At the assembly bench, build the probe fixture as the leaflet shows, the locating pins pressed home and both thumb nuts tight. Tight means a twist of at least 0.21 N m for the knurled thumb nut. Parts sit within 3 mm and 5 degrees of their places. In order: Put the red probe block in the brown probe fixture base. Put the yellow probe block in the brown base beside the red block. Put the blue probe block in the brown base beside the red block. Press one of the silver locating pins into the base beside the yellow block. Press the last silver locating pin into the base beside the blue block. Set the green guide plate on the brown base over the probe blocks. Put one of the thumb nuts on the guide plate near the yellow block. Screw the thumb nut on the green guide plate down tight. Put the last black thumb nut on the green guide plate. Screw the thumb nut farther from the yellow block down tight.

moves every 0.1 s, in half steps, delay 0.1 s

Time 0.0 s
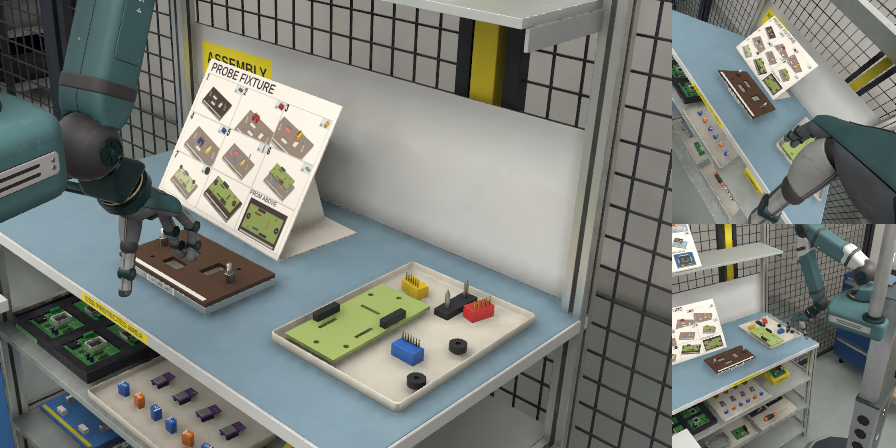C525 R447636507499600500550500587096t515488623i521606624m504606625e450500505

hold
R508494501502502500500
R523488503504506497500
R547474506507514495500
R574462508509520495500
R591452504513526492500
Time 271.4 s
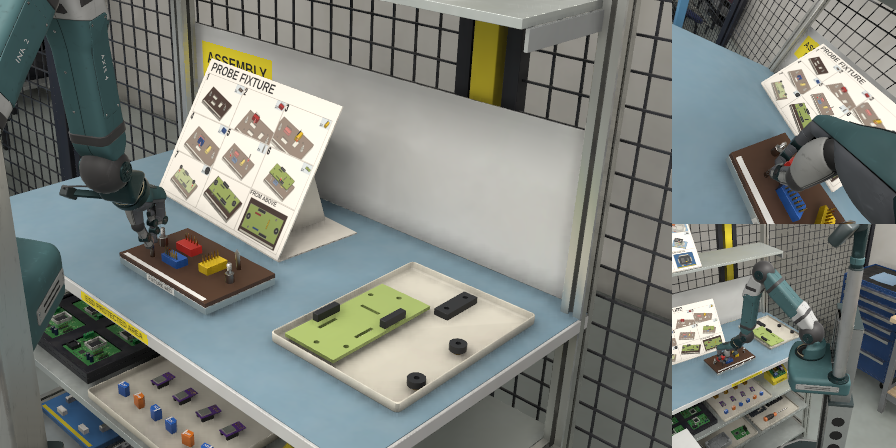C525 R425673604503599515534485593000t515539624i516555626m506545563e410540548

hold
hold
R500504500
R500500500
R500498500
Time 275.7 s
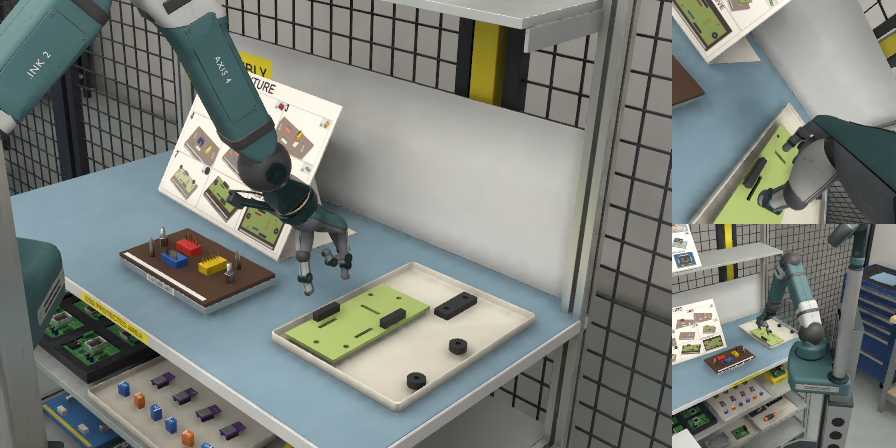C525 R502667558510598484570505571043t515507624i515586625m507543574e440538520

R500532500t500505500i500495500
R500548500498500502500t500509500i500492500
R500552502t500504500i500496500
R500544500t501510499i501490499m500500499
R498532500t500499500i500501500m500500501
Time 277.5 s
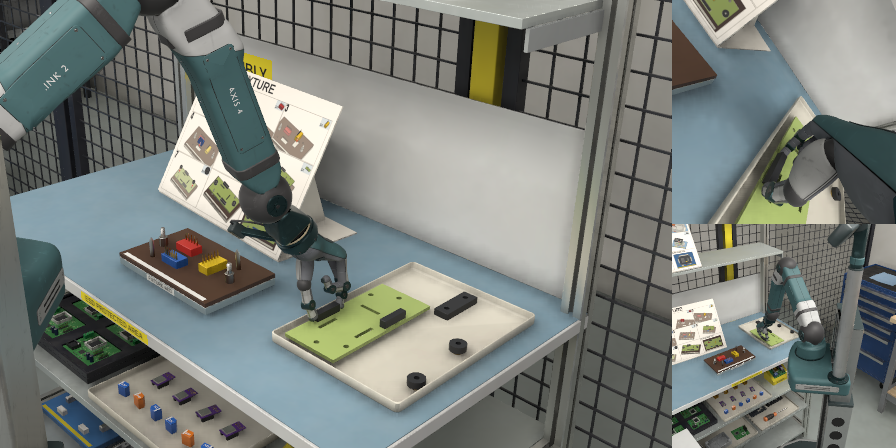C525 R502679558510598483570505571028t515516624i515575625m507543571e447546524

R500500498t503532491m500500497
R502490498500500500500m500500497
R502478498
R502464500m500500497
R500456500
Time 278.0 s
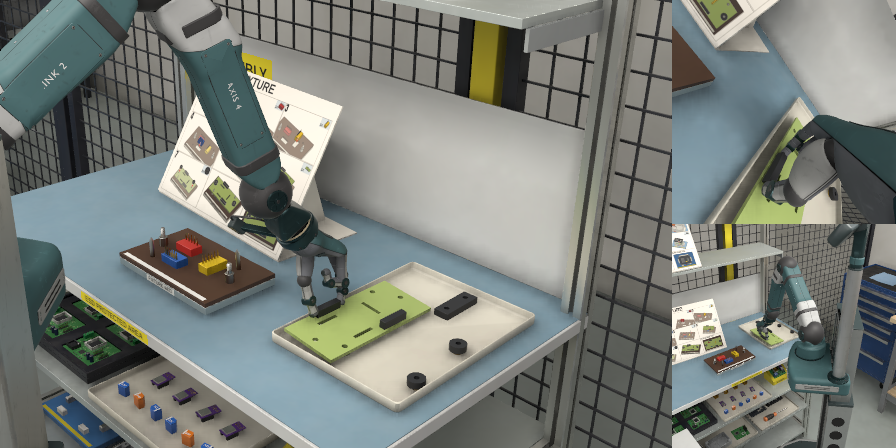C525 R502677558510598483570505571027t516517624i514576625m507543567e446545523

R500442500
R500430500t501531492m500501498
R500416498
R500414498
R502428498
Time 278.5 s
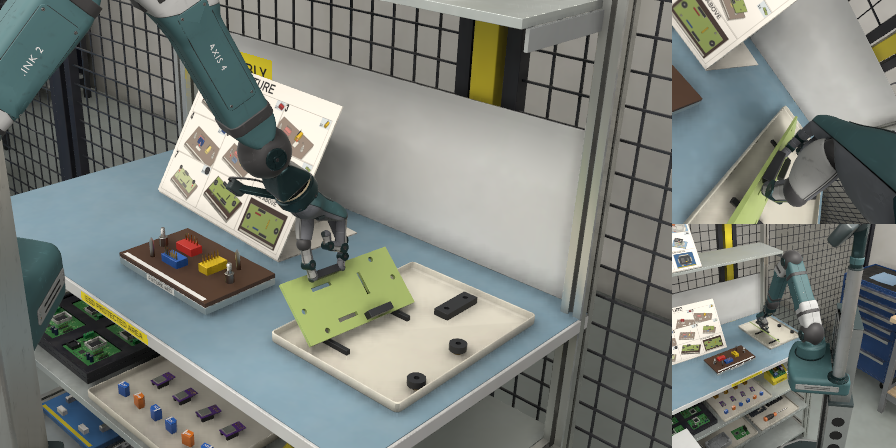C525 R502660558510598483570505571028t516517624i514576625m507544563e437535518

R502450500
R502474500
R500490500
hold
hold
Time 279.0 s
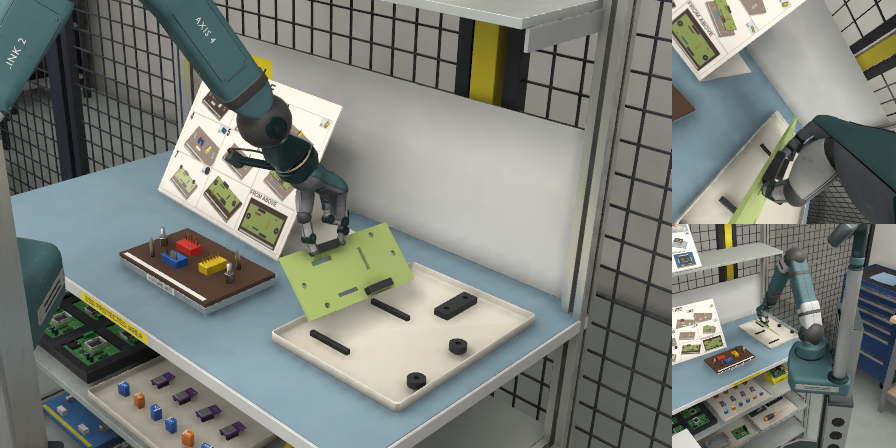C525 R502651558509598483570506571028t515517624i514575625m507544563e431529514

R502482498
R496466501
R472456514500494498500
R442460530500486500500
R423474543500482500500
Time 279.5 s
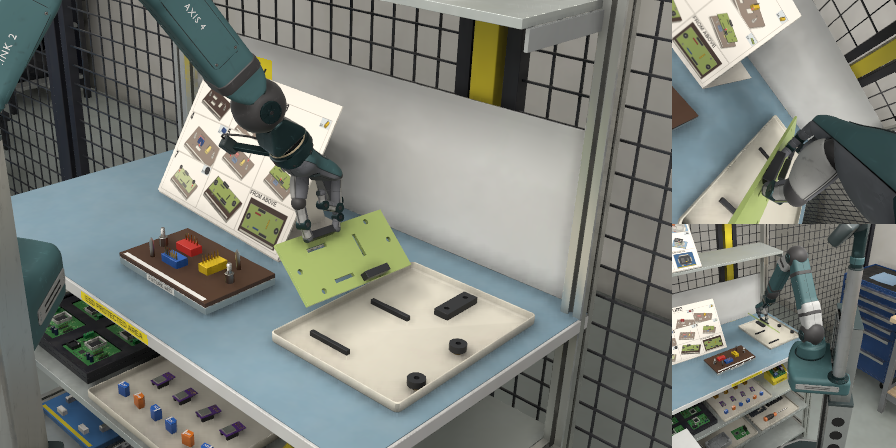C525 R498645560510598484568505573028t515517624i514575625m507544563e427527513

R414490546500480500500
R408498549500478500500
R406500551500476500500t500531491m500501499
R406500553500476500500
R406500553500476500500
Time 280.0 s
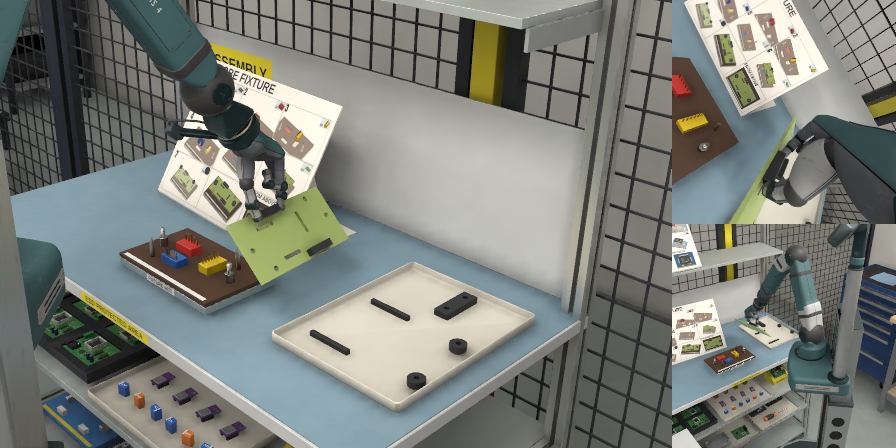C525 R476643572513598486552505585028t514517624i514575625m507545563e416522513

R409498557500476500500
R409498561500474500500
R412500565500474500500
R412500567500474500500
R415498568502476500500
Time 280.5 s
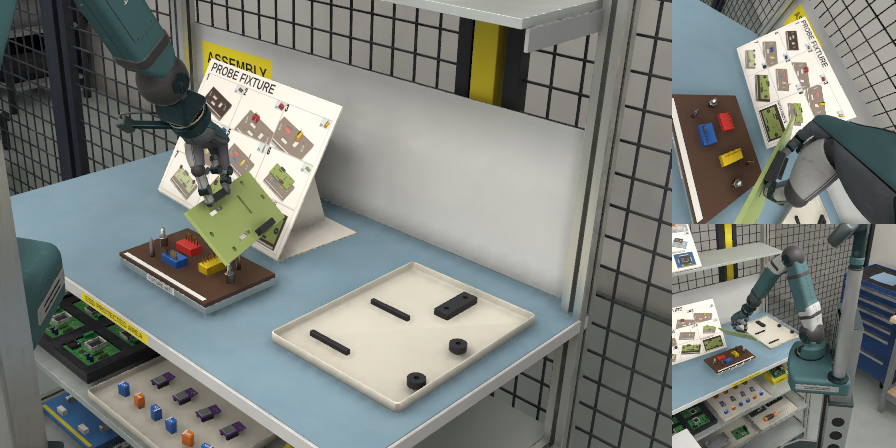C525 R455643586516598488532506595028t513517624i514575625m507545562e409521516

R417498572502476500500
R420500576500476500500
R422500577500478500500t503531492i505468490
R424500579502478500500
R426498581502480500500
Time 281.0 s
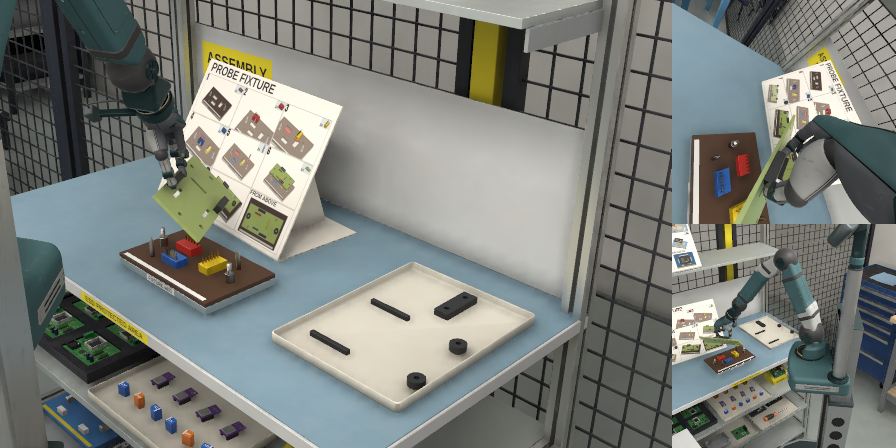C525 R436643605518598492512506599028t513517624i514575625m507545562e405523524

R431498582500482500500
R433500584500482500500
R433500584502484500500
R433498584502484500500
R435498584502484500500
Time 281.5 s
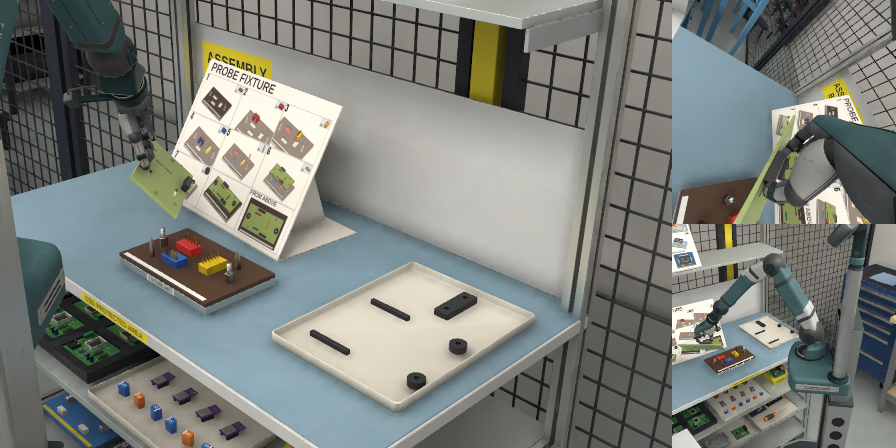C525 R418643628519598495494506600028t513517624i514575625m507545562e400530537

R437502583502486500500
R440518577502488500500
R447538568502490500500
R466564543502494500500t504531492
R485582520
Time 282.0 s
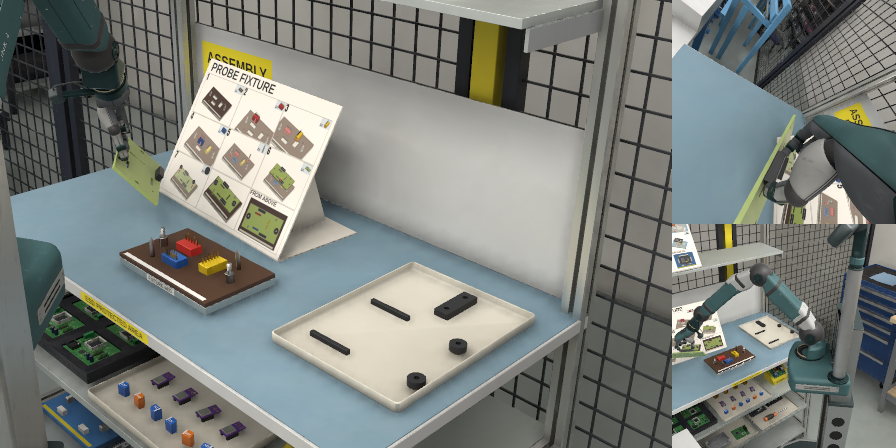C525 R405648645519598497484506599028t513517624i514575625m507545562e397538548

R494578503
R496562499502500500500
R487548496502498500500
R477544493502496500500
R466542491502494500500
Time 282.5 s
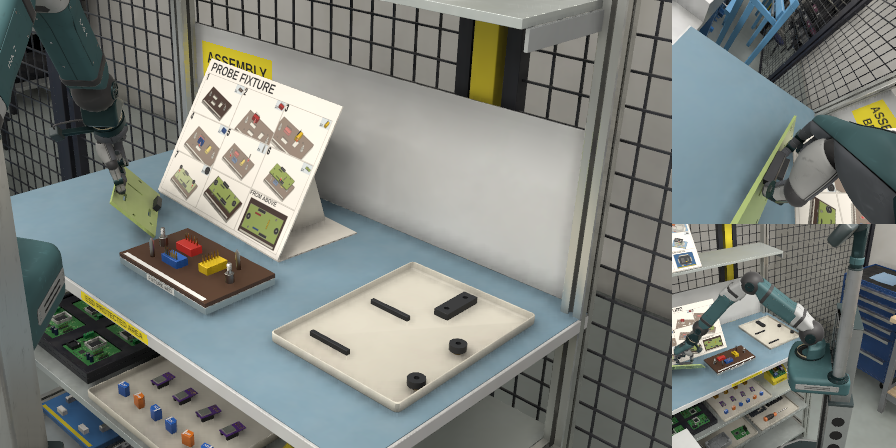C525 R402665646519598498482505598028t515517624i514575625m507545562e396548557

R462542487500492500500
R464542489500492500500
R468544490500494500500
R475542493500496500500
R479538495500496500500
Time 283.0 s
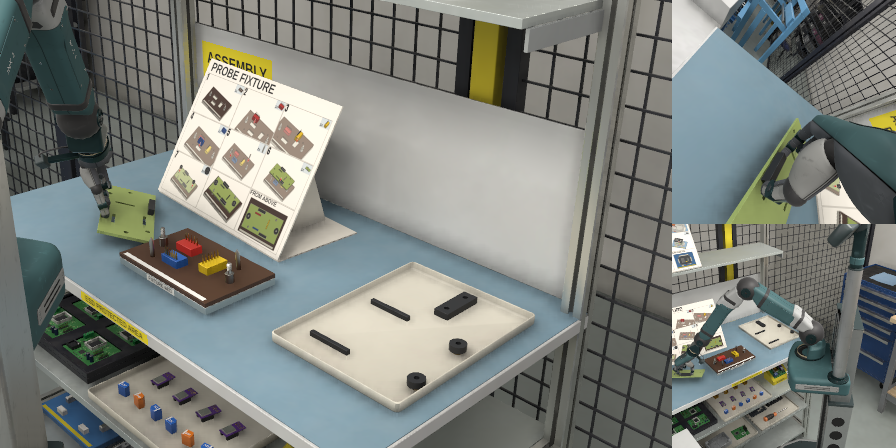C525 R394677644519598500477505597029t517517624i514575625m507545562e393553561

R486532498
R490526497498498500500t499532491
R492514499
hold
hold
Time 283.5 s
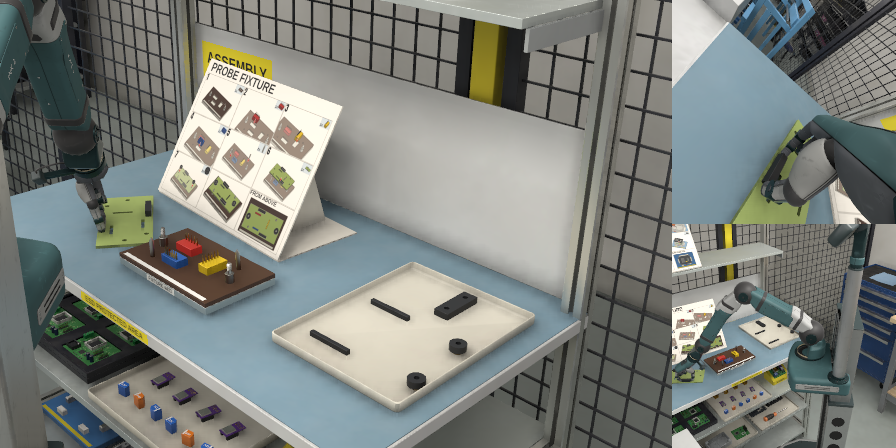C525 R392683644519598500476505597029t516517624i514575625m507545562e392558564

R500500500
hold
hold
hold
R500500500
hold
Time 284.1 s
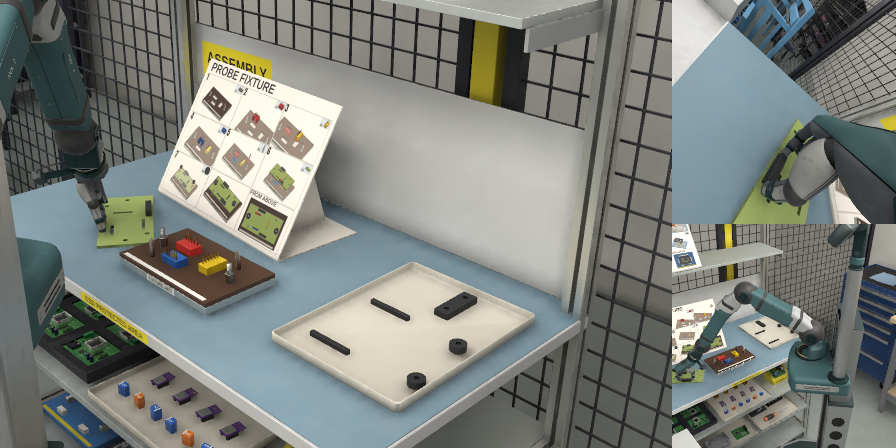C525 R393683644520598500476505597029t516517624i514575625m507545562e392558564

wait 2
Rt498530492i505470491
R498500500500500500500t499515498i503485498
Rt501500500i500501500
Rt501498500i500502500
Rt500496500i499504500
Rt499492500i500508500m500499503
Rt499494500i501507500m500499506
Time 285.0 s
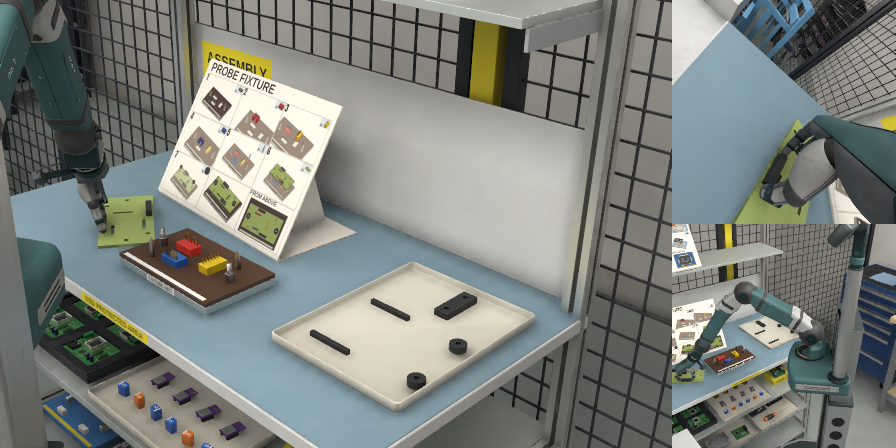C525 R393683644520598500476505597034t516513625i513579625m507545562e392558564

Rt499498500i501503500
Rt500501500i501500500m500500506
R498492500m500500506
R494480499t500501500i501499500m500499506
R503464495496504503500t500511500i501488500
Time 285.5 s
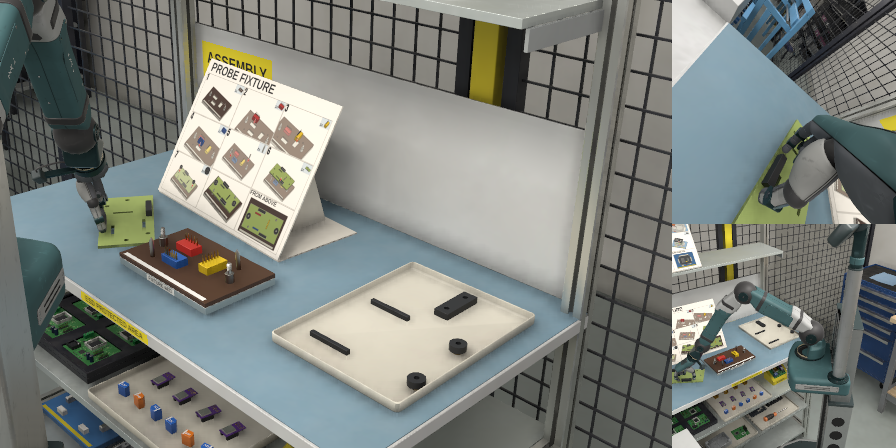C525 R392682644519598500476505597040t515509625i515584625m507544572e392558564

R523452493493512505500t500511500i500488500
R543456490487520508500t500510500i500488500
R555474486483526510500t500509500i500495500
R560490484481528511500t500508500i500495500
R563498485481528511500t500503500i500496500
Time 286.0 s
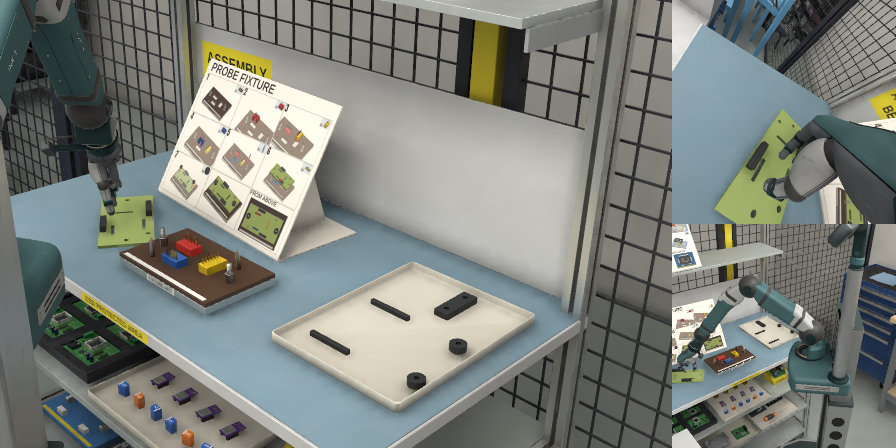C525 R400673640512599488490513599018t515523625i515570625m507543575e395552560

R562500483481530511500i500498500
R562500483483530510500t500508498i501491498m500500498
R560502484483528508500t500502500i500498500m499500500
R560504484483528508500t501508498i501493498m500500499
R547508487487522508500t500498501i499504501m500500501
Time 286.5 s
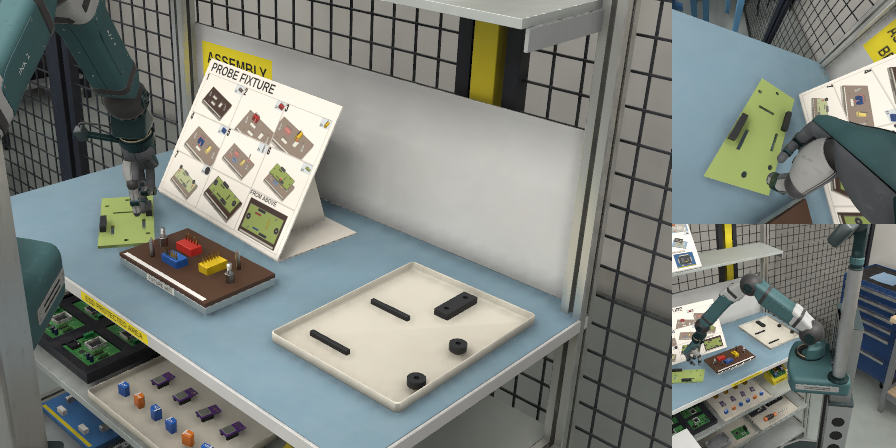C525 R415673635498596471514529595009t515529624i516563625m506543574e403553560

R531510492493514505500
R516510496496506503500
Rt500498500
R502502500500500500500
hold
